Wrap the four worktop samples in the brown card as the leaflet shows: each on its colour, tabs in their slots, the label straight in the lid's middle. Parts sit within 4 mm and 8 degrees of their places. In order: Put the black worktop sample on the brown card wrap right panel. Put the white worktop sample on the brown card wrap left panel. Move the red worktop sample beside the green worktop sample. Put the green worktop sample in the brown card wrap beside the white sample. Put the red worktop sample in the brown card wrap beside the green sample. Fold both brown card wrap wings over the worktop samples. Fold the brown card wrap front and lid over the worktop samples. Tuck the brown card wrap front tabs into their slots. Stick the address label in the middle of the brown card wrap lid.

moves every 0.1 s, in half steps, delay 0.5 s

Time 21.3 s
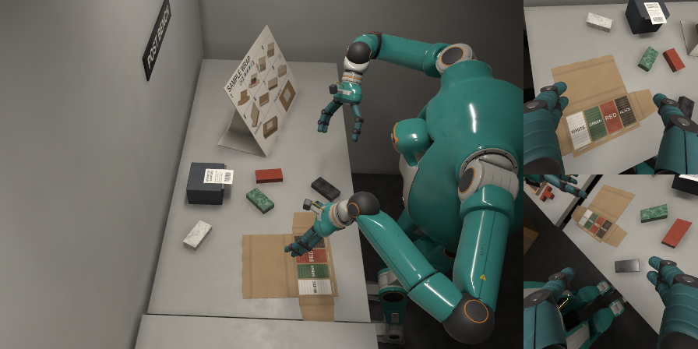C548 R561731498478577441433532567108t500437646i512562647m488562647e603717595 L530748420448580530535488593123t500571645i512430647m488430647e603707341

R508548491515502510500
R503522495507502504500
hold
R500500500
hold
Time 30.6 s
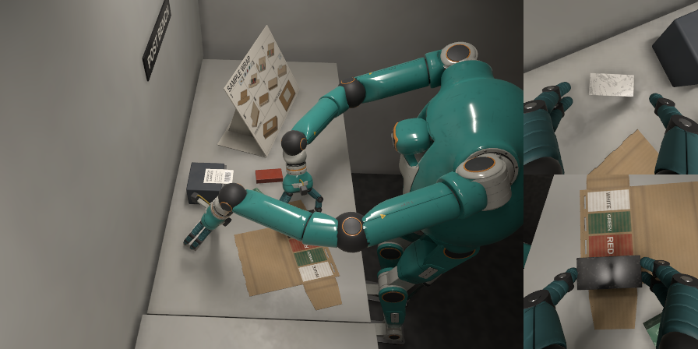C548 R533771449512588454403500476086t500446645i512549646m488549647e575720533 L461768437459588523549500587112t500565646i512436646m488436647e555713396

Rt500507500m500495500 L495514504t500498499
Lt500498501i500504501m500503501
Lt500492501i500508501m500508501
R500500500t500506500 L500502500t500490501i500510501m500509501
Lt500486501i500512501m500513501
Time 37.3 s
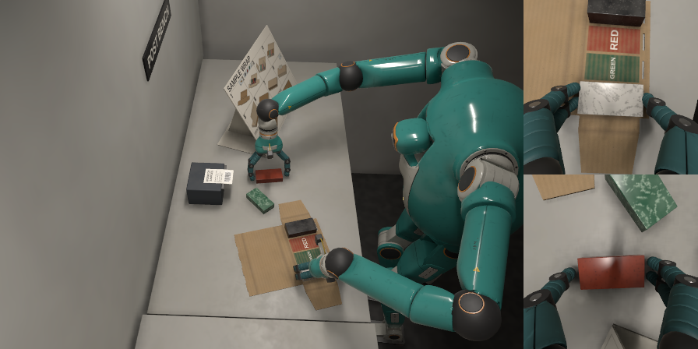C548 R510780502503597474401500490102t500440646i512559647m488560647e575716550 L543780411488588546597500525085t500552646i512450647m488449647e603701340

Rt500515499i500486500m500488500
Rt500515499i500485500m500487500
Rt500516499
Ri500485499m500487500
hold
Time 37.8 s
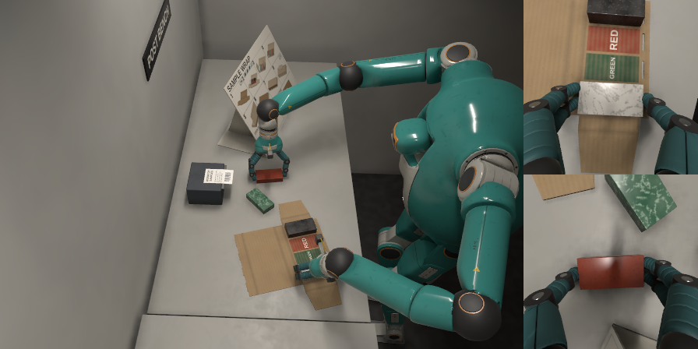C548 R510780502503597474401500490086t500449646i512551647m488552647e575716551 L543780411489588546597500525085t500552646i512450647m488449647e603700340

hold
Rt500513500i500487500m500489500 L500500500t500493500i500506500m500504500
Rt500512500i500488500m500490500 Lt500498500i500502500m500501500
Lt500501500i500499500m500499500
Rt500511500i500489500m500491500 Lt500502500i500498500m500497500
Lt500503500i500496500m500496500
Rt500510500 Lt500504500i500495500m500495500
Ri500490500m500492500 Lt500508500i500491500m500492500
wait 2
Lt500501500
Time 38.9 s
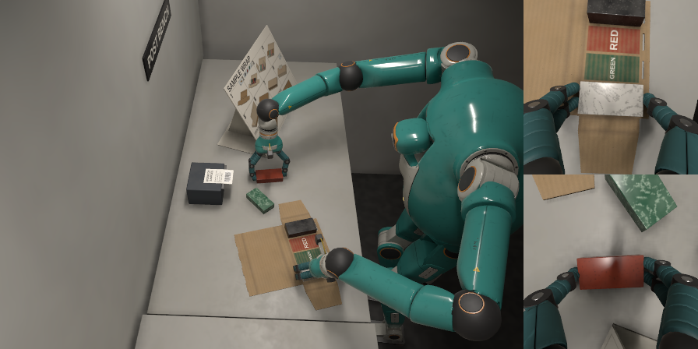C548 R510780502503597475401500490085t500449646i512551647m488551647e575716551 L543780411488588546597500525089t500554646i512448647m488448647e603701340

hold
hold
hold
L500494500
R500498500 L500488500t500494500i500505500m500505500
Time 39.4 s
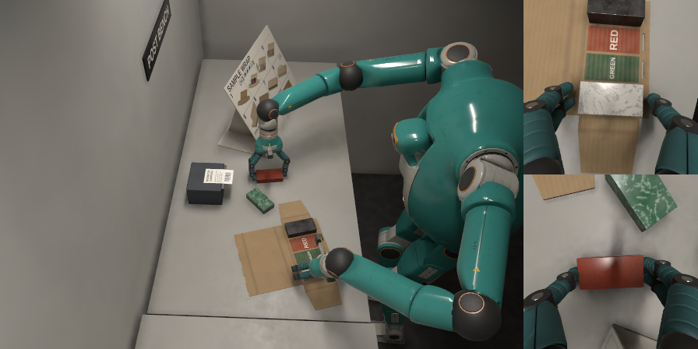C548 R510780502503597475401500490085t500448646i512551647m488551647e575716550 L543780411489588546597500525105t500562646i512439647m488440647e603701340

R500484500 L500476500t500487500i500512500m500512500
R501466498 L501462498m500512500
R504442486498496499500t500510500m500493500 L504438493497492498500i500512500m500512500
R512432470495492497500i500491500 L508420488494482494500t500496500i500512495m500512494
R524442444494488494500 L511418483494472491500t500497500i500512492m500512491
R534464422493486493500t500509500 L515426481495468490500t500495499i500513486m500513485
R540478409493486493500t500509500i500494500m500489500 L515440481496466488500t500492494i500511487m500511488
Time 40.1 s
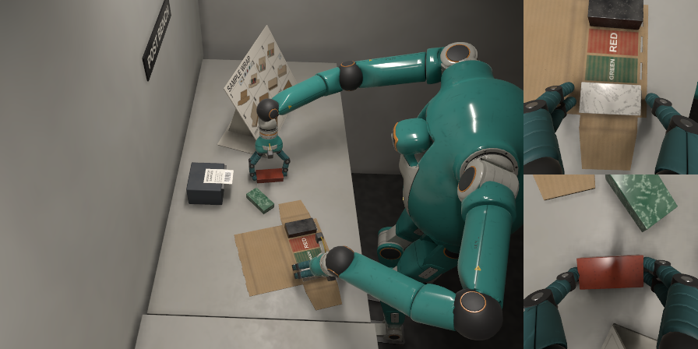C548 R510779502503597475401500490085t500448646i512551647m488551647e575716551 L543778411489588546597500525096t500557646i512443647m488444647e604699340

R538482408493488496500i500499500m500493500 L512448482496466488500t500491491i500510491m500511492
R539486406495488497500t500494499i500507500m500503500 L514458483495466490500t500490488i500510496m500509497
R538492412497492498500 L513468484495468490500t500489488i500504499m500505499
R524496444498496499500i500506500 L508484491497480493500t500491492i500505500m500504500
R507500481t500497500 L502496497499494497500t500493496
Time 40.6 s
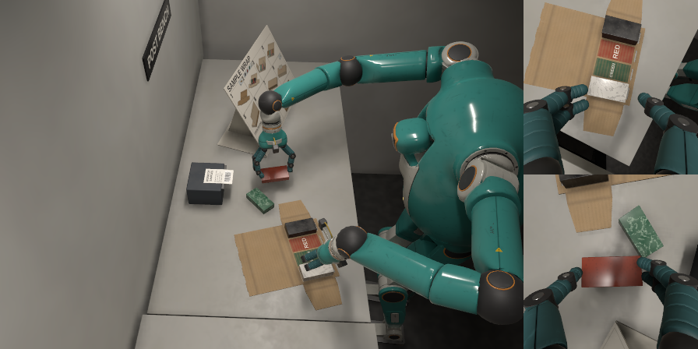C548 R515766490509595471402503481076t500454646i512543647m488549647e573710548 L545758408485591539590496543067t500547646i512463639m488464638e608680340

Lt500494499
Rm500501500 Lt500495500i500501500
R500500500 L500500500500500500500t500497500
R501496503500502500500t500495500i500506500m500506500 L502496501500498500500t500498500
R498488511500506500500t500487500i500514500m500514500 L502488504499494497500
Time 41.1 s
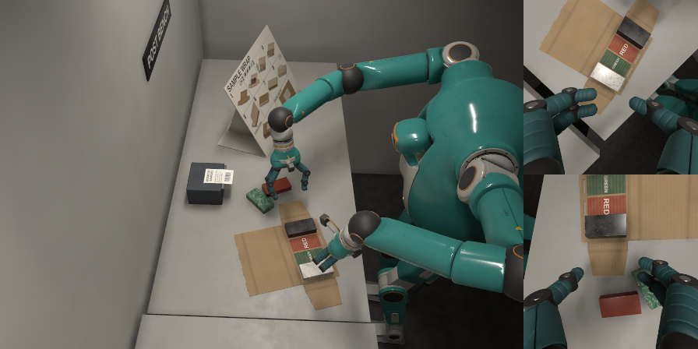C548 R525762468514594469404505473079t500451645i512548647m488547647e572710538 L548748403484594531574491566039t500531630i512475630m488475630e613666343

R494478525499512502500t500485500i500515500m500515500 L503476507498486496500
R489468536496522502500 L505466510497476493500
R485466545496530502500t500494500 L507464512495468490500
R480474542496534502500 L507474504496464488500
R478486531496536502500t500499500 L503488495496464488500
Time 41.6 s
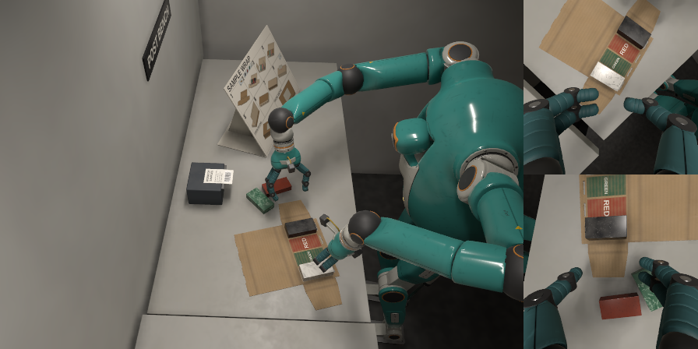C548 R525762468514594468404505473082t500450646i512549647m488549647e572710538 L548748403484594531574490567031t500525629i512477630m488477630e613666343

R477498521496536502500t500501500 L503504488496464488500
R476508515497534501500t500501500 L502518482496464488500
R476514511497534501500 L502534478496464488500
R477518506496536502500 L503548473496464488500
R479522503496536502500 L503560469496464488500
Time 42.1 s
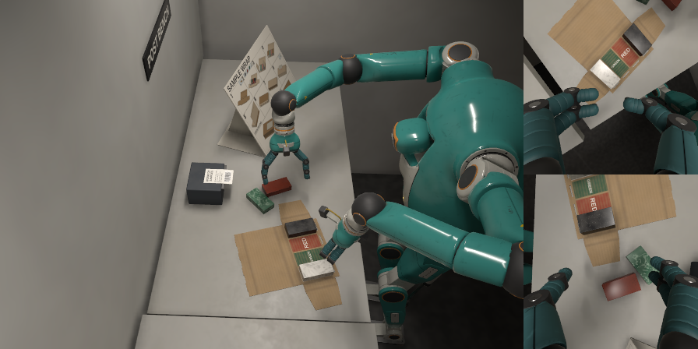C548 R521755477504593464400502495112t500434646i512563647m488563647e573708550 L550741405484596525555488582030t500525629i512477630m488477630e614665343

R481526500496536502500 L503568469495464490500
R482526495496536502500 L504578467493464488500
R483528494496534502500 L506584468494464487500
R485526493497534505500 L508588469494464487500
R490524493497536505500 L509582475495468490500
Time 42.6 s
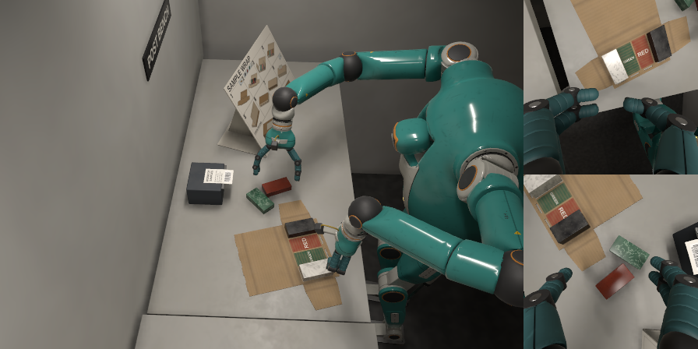C548 R515757481490592462404502528111t500435646i512563647m488564647e575710555 L551747400488598517523486596030t500525629i512477630m488477630e611670342

R492520495497534505500 L511562483494478494500
R494518494498530503500 L508538491497486498500
R498512496498522503500 L502518497498494499500
R498506499499514502500
hold
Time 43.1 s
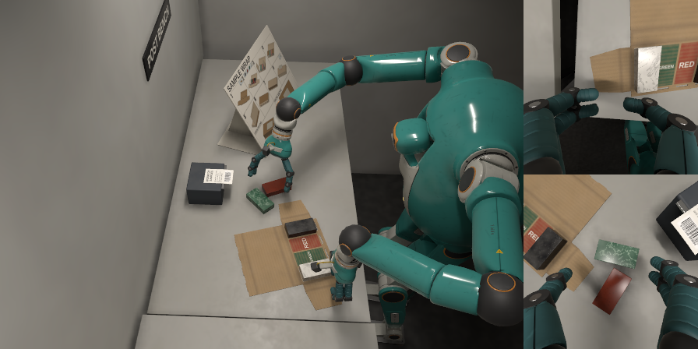C548 R510764480476590464418501558111t500435646i512563647m488564647e576714555 L552768391496599509488490599030t500524629i512477630m488477630e608684339

hold
R495514497500502500500
R489530491500504500500
R484546485500504500500
R480550483t500504500i500497500m500496500
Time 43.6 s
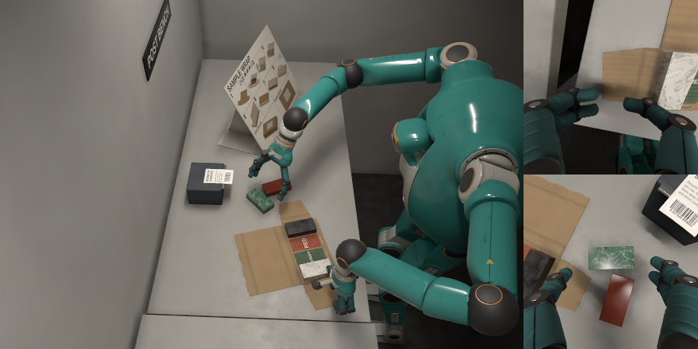C548 R508768479465588469435500576111t500435646i512563647m488564647e577717555 L554778389498600507476493597030t500524629i512477630m488477630e607691339

R484542485t500505500i500496500m500495500
R489528491i500496500
R495514497t500503500i500497500m500497500
R498504499t500502501m500497501
Rt500508501i500493501m500491501
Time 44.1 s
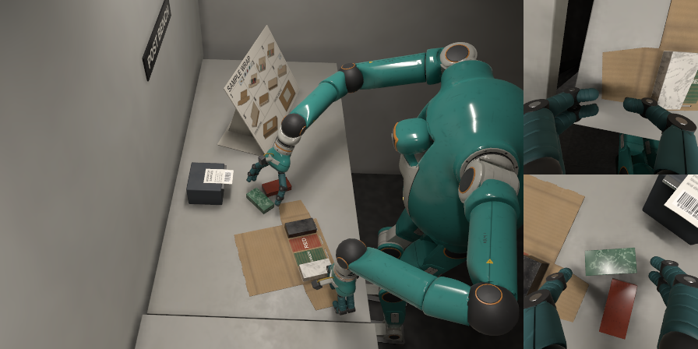C548 R506774478464588470437500577111t500435646i512563647m488564647e576720551 L554778389498600507476493597030t500524629i512477630m488477630e607691339

Rt500509501i500492501m500490501
Rt500514500i500488501m500486501 L500500500
Rt500514500i500489500m500485501
Rt500513500i500489500m500485501
Rt500512499i500487499m500486500
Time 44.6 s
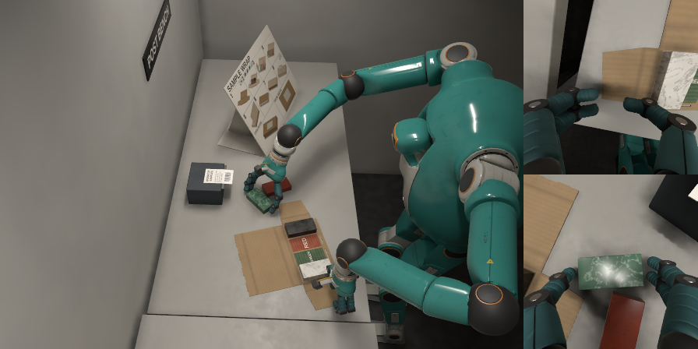C548 R503780475464588470437500577102t500440646i512559647m488560646e576722546 L554778389498600507476493597030t500524629i512477630m488477630e607691339

Rt500513499i500486499m500486500
Rt500514499i500485499m500485500
Rt500516499i500484500m500485500
hold
R501500498
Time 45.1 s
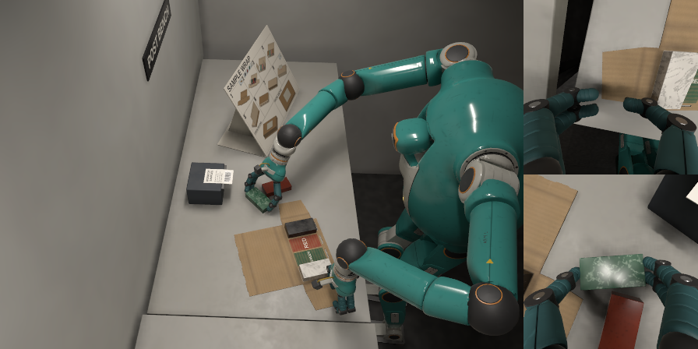C548 R503780476463588471437499577086t500450647i512552647m488553647e576722546 L554778389498600507476493597030t500524629i512477630m488477630e607691339

R501486498
R502466497t500514499i500485500m500486500
R499436497499492502500e493478510
R504422493498482499500t500514499i500487500m500488500
R511432483498472499500t500514499m500490500
R518450471500466500500t500513500i500489500
R529462459501462498500t500512500m500491500
R537462450500462500500i500490500
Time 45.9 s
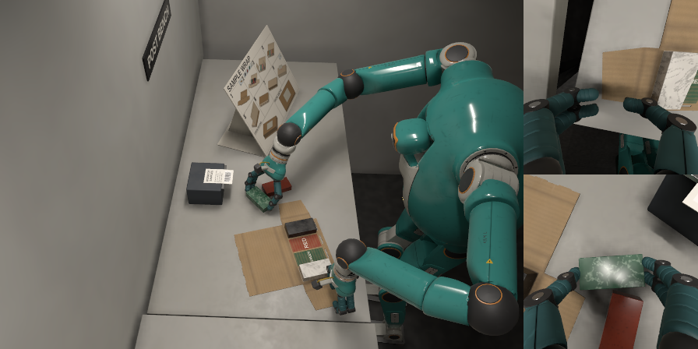C548 R503777475464588471437500578085t500449646i512551647m488551647e576720547 L554778389498600507476493597030t500524629i512477630m488477630e607691339

R543466440500462500500t500511500m500492500
R551472433500460500500
R555478426500460500500i500491500
R558486421500462500500
R560496418500462500500
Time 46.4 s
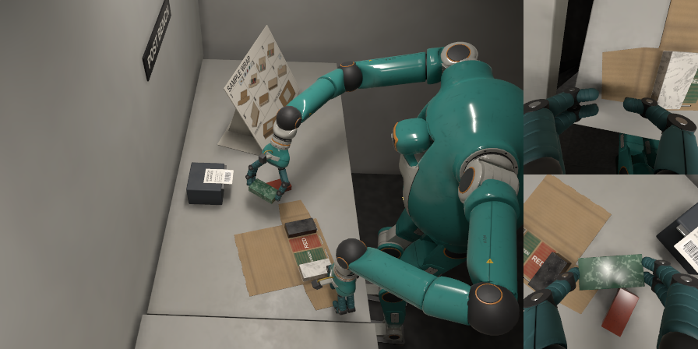C548 R507761469473589462419500558085t500449646i512551647m488551646e574713546 L554778389498600507476493597030t500524629i512477630m488477630e607691339

R559504419500462500500
R557518423498462499500
R552530427498462499500
R544548436498462499500
R534560448500464500500
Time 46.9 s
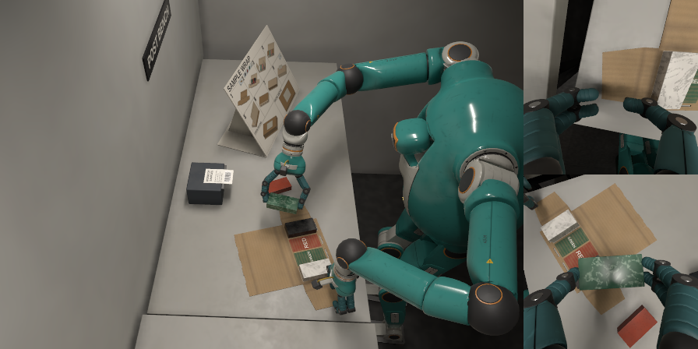C548 R521755450488589455403500526085t500449646i512551647m488551646e572710537 L554778389498600507476493597030t500524629i512477630m488477630e607691339

R521556468498474499500
R510540485497484501500
R503522495499492502500
hold
hold
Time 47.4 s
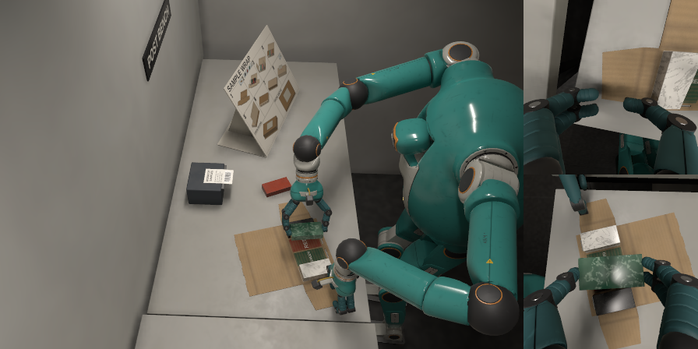C548 R536761430505588454401500490085t500449646i512551647m488551646e574713520 L554778389498600507476493597030t500524629i512477630m488477630e607691339

R499512497
R502528494
R504538493
R502540497
R501532498
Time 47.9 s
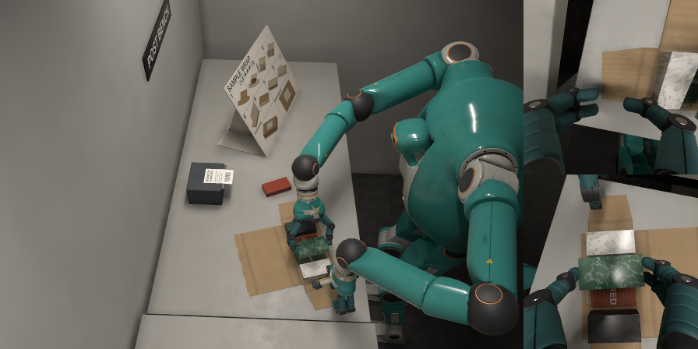C548 R540771425512588454403500475085t500449646i512551647m488551646e576716513 L554778389498600507476493597030t500524629i512477630m488477630e607691339

R500520500
R500510500
Rt500510500m500493501
Ri500492500m500494501
hold
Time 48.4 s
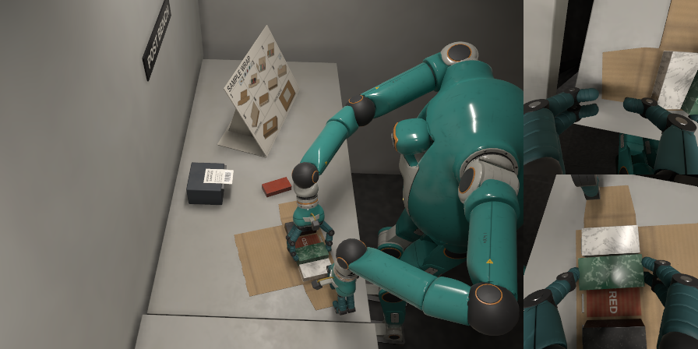C548 R540778424511588454403500475085t500449646i512551647m488551646e578719510 L554778389498600507476493597030t500524629i512477630m488477630e607691339

Rt500509500i500493500
R500500500m500495501
R499494502
Rt500510500
R498496503501502498500
R499500502t500512500i500491500m500492500
R499504502t500509500i500493500m500494500
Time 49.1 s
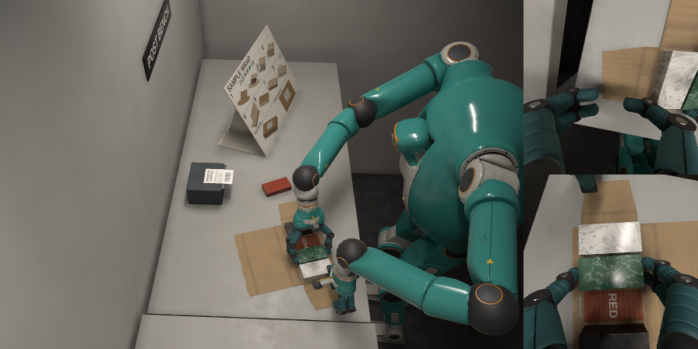C548 R540780424510588454403499476085t500448646i512551647m488551646e579720510 L554778389498600507476493597030t500524629i512477630m488477630e607691339

Rt500503500i500498500m500498500
Rt500499500i500501500m500501500
Rt500498500i500502500m500502500
R500502500t500497500i500504500m500504500
Rt500496500i500505500m500505500
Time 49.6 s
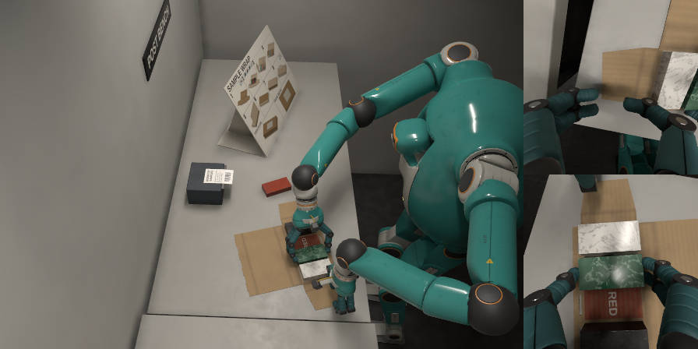C548 R539780424511588455403500476086t500448646i512551647m488552646e578720510 L554778389498600507476493597030t500524629i512477630m488477630e607691339

Rt500491500i500508500m500511500
Rm500512500
Rt500495500m500512500
hold
hold
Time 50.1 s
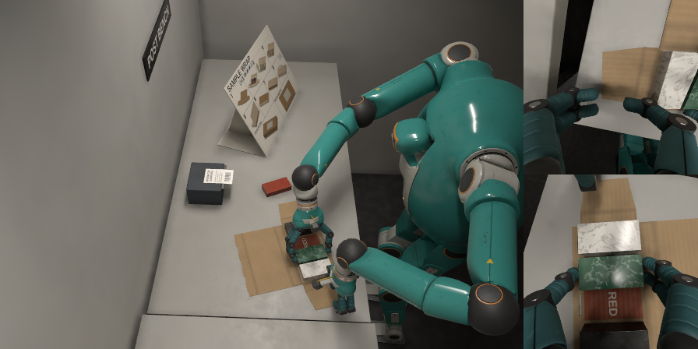C548 R539780424511588455403500476089t500446646i512553647m488552646e578720510 L554778389498600507476493597030t500524629i512477630m488477630e607691339

hold
R500500500m500499500
R500496500
R500490500t500497500i500503500m500501500
R500478500m500499500
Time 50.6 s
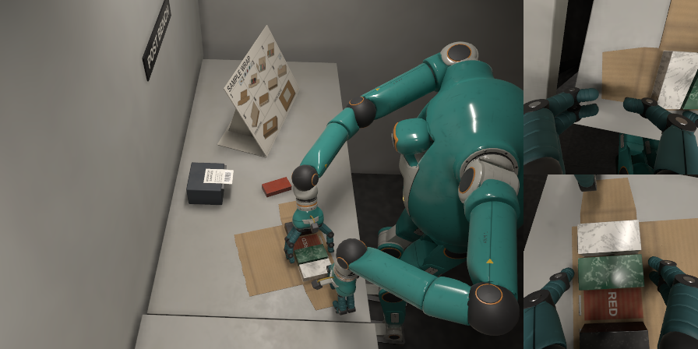C548 R539780424511588455403500476108t500438646i512560647m488566646e578720510 L554778389498600507476493597030t500524629i512477630m488477630e607691339

R500466504
R494450520502498501500
R486440541506496502500m500499500e483474534
R475446565508494503500e482476546
R470464583508494503500
R466476593506494502500
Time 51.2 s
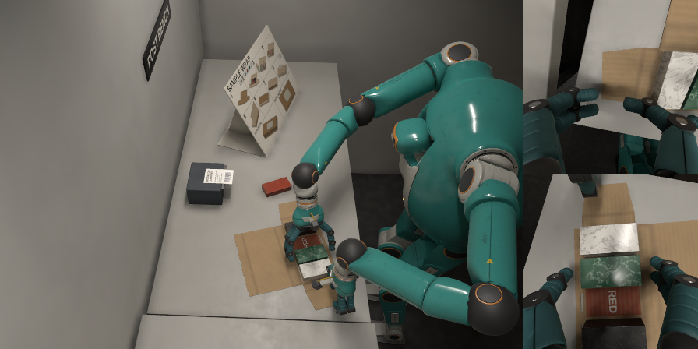C548 R539776424511588455403500476112t500435646i512563647m488566646e578719510 L554778389498600507476493597030t500524629i512477630m488477630e607691339

R465482594507496500500
R467488595509496501500
R467492595508494503500
R464496596506494502500
R465500594506496502500
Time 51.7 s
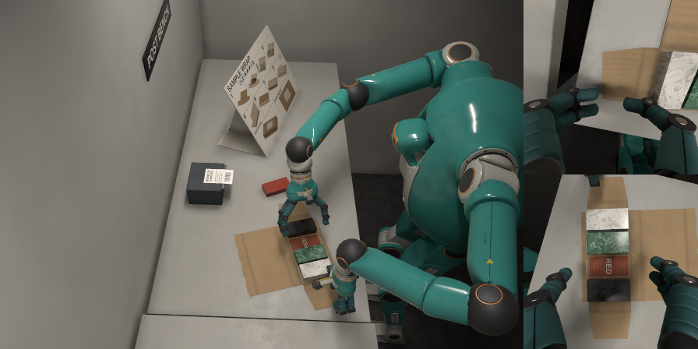C548 R534764440510591460404499473112t500435646i512563647m488564646e573713521 L554778389498600507476493597030t500524629i512477630m488477630e607691339

R467504595506496502500
R468508594509496501500
R468516591509494501500
R470522580509494504500
R478524560508494503500
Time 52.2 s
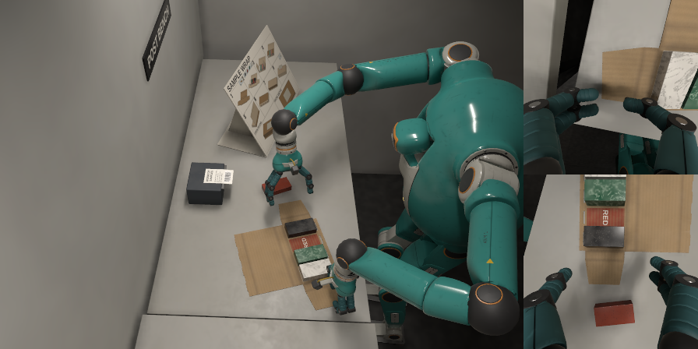C548 R524761466510593466405499468112t500435646i512563647m488564646e572710537 L554778389498600507476493597030t500524629i512477630m488477630e607691339

R487520535506496502500
R496512514504498500500
hold
R500500500
hold
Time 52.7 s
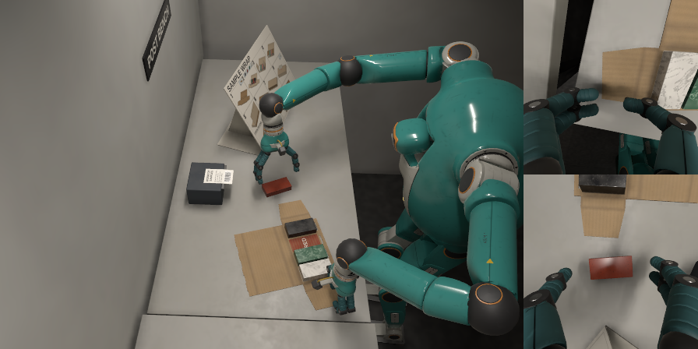C548 R516765490510596474407499464112t500435646i512563647m488564646e572708547 L554778389498600507476493597030t500524629i512477630m488477630e607691339

R500502500
R502514494
R504530491
R506546487500498500500
R507554485t500504500i500497500m500495500
R508546488t500505500i500496500m500494500
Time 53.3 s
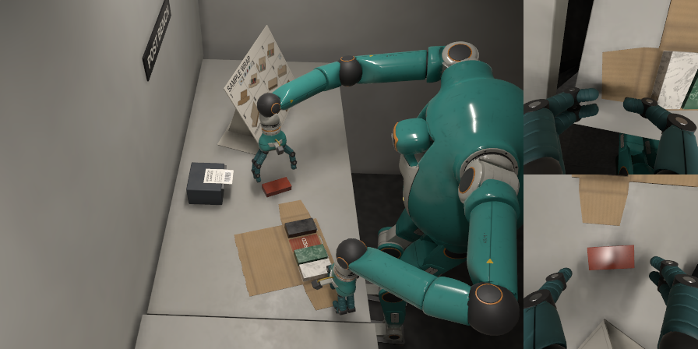C548 R515767493510597476407500462112t500435646i512563647m488564646e572709547 L554778389498600507476493597030t500524629i512477630m488477630e607691339

R505530492
R502514497t500503500i500497500
Rt500499500i500499500m500498500
Rt500505501i500495501m500493501
Rt500504500i500494500m500494501
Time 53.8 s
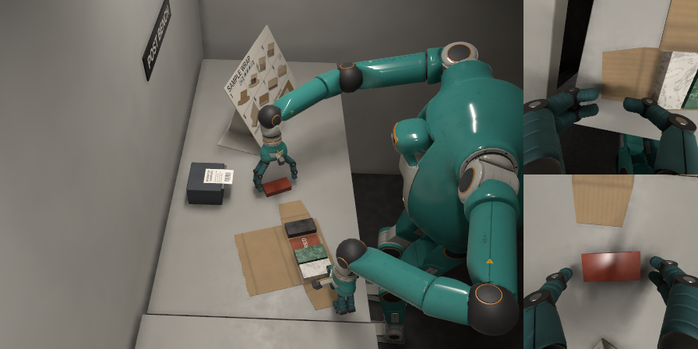C548 R516778490510597476408500462108t500436646i512562647m488562646e573713544 L554778389498600507476493597030t500524629i512477630m488477630e607691339

Rt500511499i500490499m500495500
Rt500508499i500492499m500496500
Rt500501500i500501500m500496500
Rt500497500i500498500m500499500
Rt500505501i500492500m500494500
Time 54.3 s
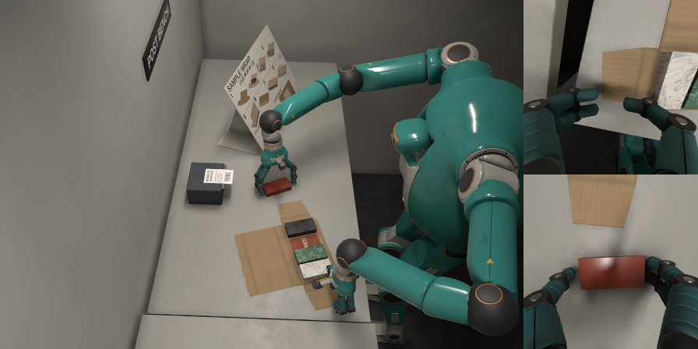C548 R516780490510597476408500462098t500441646i512558647m488556647e574715543 L554778389498600507476493597030t500524629i512477630m488477630e607691339

Rt500513500i500486500m500488500
Rt500516500i500486500m500487500
R500500500t500518500i500484500m500485500
Rt500517500m500486500
Rt500515500i500486500m500488500
Rt500514500i500488500m500489500
Rt500512500i500489500m500491500
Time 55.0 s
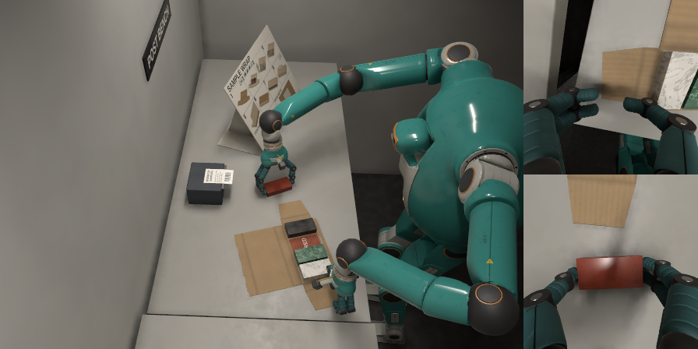C548 R516780490510597476408500462085t500447646i512549647m488550647e574715543 L554778389498600507476493597030t500524629i512477630m488477630e607691339

R500494500t500510500i500491500m500492500
R500480500t500509500m500493500
R502454497t500509500i500492500
R507428490500502500500t500508500i500493500m500494500
R517424470500504500500
R528442442500506500500t500508500m500495500e497486491
R538466420500508500500e496498473
R540480409500506500500
R537486405500506500500i500494500
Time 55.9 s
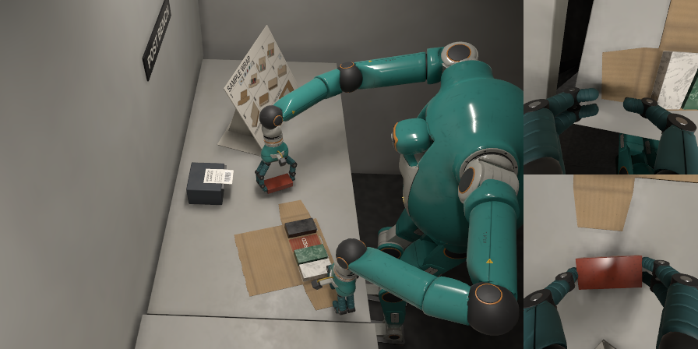C548 R517774489510597476408500462086t500446646i512549647m488549647e573713545 L554778389498600507476493597030t500524629i512477630m488477630e607691339

R537494405498506499500
R536502404498506499500
R535510406500506500500
R531520408500504500500
R525530416500506500500
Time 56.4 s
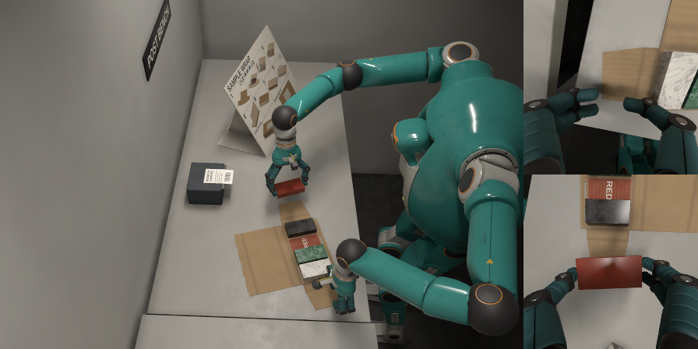C548 R525762471508597476406500467086t500446646i512549647m488549647e572709541 L554778389498600507476493597030t500524629i512477630m488477630e607691339

R517534433500506500500
R509530456
R504518479499502502500
R502508494
hold
